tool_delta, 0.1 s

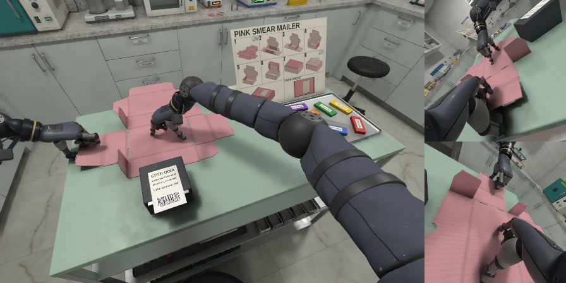R -163 499 465, -1 100 1, -99 -1 16, 72, tips 13 -14 122, 14 103 124, 6 44 72, -10 41 64, -22 39 58. L -419 504 401, 19 98 9, -87 21 -44, 30, tips 16 -16 107, 16 -78 107, 6 -44 74, -10 -40 66, -22 -39 60. Base. Head 0 49. Camera 1380, 0 75 66, 100 0 0

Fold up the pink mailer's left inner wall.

R499497517502501500485t502504502i501499500m500500500r500500500l501500500 L502475498500500500501t500500500i500500500m500499500r501500500l500500500 B500500500 E500499
